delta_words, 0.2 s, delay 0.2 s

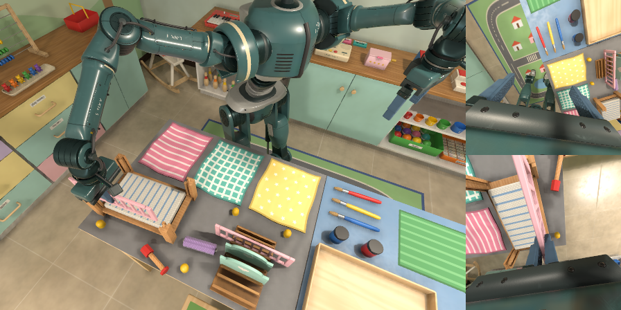R -322 628 301, -1 100 1, -34 0 -94, 7. L 465 416 475, 0 100 0, -84 0 -55, 110. Base. Camera 846, 3 81 59, 100 -4 0

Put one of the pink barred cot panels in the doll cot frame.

R right 5 down 18 near 4 tipaway 0 close 7 L right 0 B500500500
